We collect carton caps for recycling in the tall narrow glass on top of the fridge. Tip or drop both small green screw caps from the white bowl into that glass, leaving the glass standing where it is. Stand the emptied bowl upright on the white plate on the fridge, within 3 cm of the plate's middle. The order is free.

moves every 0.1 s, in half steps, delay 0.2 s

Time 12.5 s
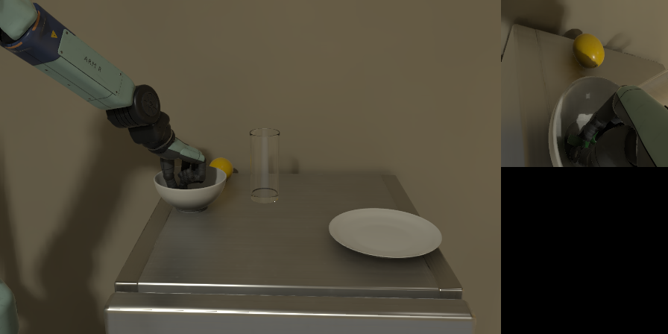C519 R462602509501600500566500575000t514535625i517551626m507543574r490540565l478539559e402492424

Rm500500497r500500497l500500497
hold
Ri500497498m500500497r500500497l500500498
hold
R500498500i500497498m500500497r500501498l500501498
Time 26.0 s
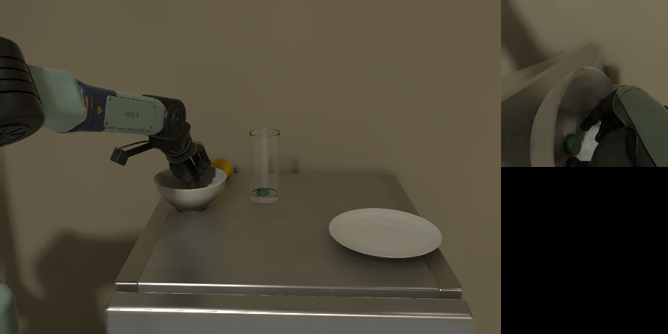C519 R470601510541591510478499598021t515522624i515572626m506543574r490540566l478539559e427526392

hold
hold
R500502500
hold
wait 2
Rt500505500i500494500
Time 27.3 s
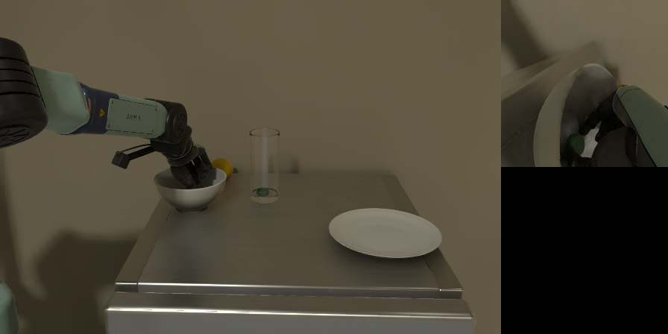C519 R470603510541591510478499598013t515527624i515566626m506543574r490540566l478539559e428526393

Rr500500497
Rt501509498i501491498m500500497r500500497l501500497
R500502500t501510498m500500497r500500497
Rm500500497r500500497l500500498
Rt501508498i501492498m500500497r500500497l500500498
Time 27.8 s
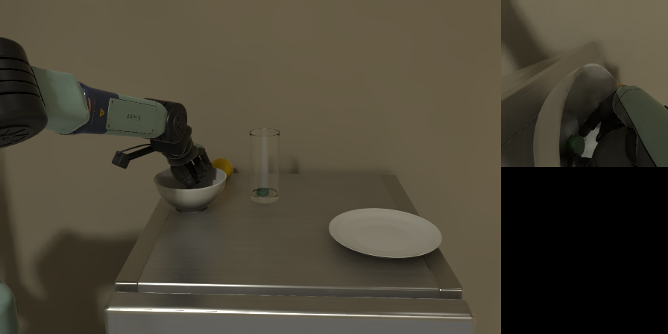C519 R470603510541591510478499598012t515527624i515564625m506544571r490540563l479539556e427526393

hold
Rm500500497r500501498l500501498
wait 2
R500496500m500501498r500501499l500501499
R500492500
R500486500
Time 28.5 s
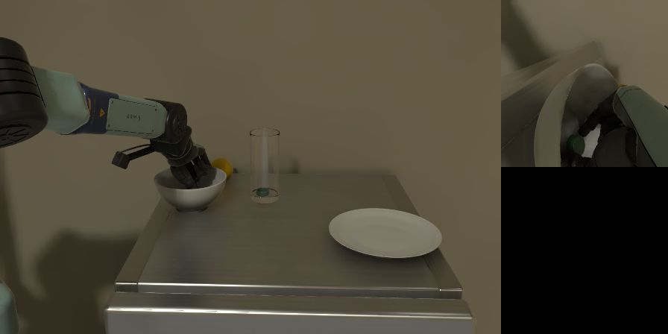C519 R470603510541591510478499598012t515527624i515564626m506544566r490541559l478541553e428526393

R500480500
R498472501
R498468501
R496466501
R494466499e492498491
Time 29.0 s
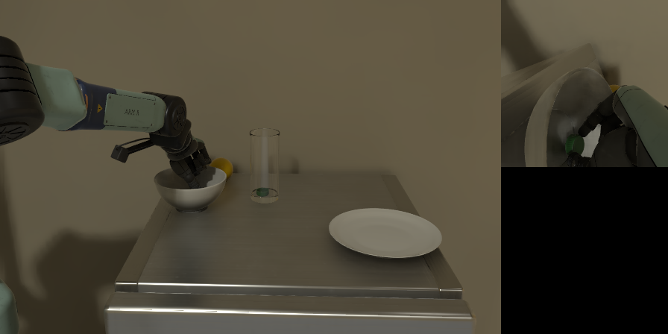C519 R470599510541591510478499598012t515527624i515564626m506545565r490541558l478541552e427526393

R493466497
R495464496
R496464498
R497464499
R498468501
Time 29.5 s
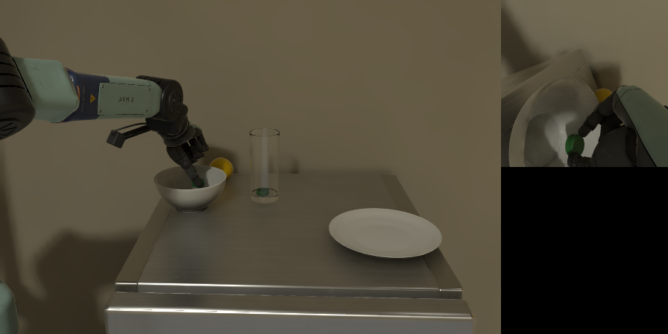C519 R469592510541591510478499598012t515527624i515564626m506545565r490541558l478541552e424525391

R498474501
R498480501
R498484501
R499488498
hold
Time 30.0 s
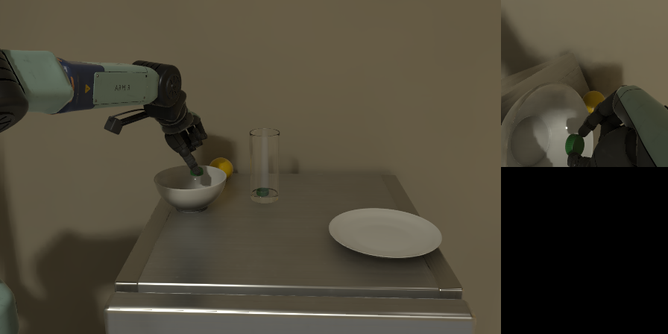C519 R469586510541591510478499598012t515527624i515564626m506545565r490541558l478541552e423523390

hold
R500500500
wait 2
R501492502
R503482501
R507468503500502500500
R511458505500504500500
